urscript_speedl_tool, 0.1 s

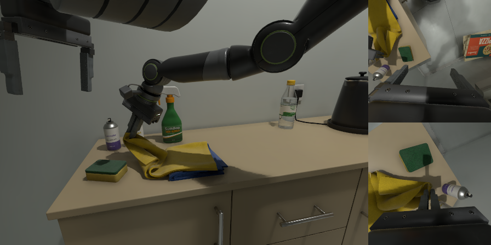R -175 189 540, -49 86 11, -76 -49 42, 5. L -226 20 324, -15 99 -4, -37 -9 -92, 110. Camera 286, -1 29 96, 100 4 0

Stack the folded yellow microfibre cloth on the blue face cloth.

speedl(in_tool([0.005, -0.001, 0.033, -0.16, 0.06, 0.25]), a=5) # right
rq_move(242) # right
speedl(in_tool([0.000, 0.000, 0.000, 0.00, 0.00, 0.00]), a=5) # left
rq_move(0) # left
